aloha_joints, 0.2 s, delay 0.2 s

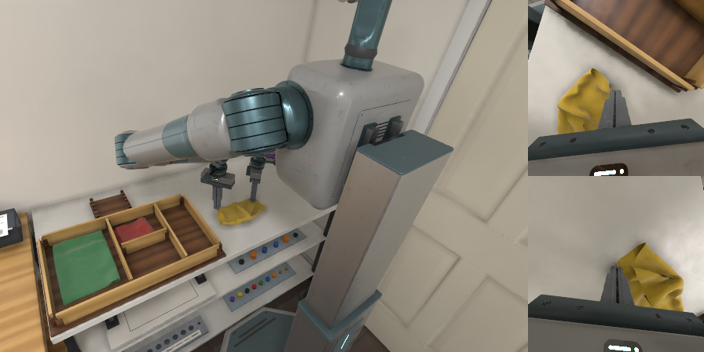R joints 43 31 -79 92 55 -76 12, 500 -139 3, -7 7 -99, -74 66 10, 2. L joints 60 21 -102 95 59 -71 32, 496 57 41, -1 0 -100, 77 63 -1, 1. Torso joints 928. Base. Camera -319 550 855, 62 -56 -56, -60 -79 12
[1.050, 0.373, -1.781, 1.665, 1.024, -1.248, 0.551, 0.01, 0.756, 0.534, -1.383, 1.598, 0.962, -1.321, 0.209, 0.01, 0.928, 0.000, 0.000, 0.000]

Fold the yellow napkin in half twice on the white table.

[1.077, 0.382, -1.772, 1.704, 1.035, -1.274, 0.548, 0.00, 0.791, 0.551, -1.394, 1.699, 0.922, -1.398, 0.258, 0.00, 0.928, 0.000, 0.000, 0.000]
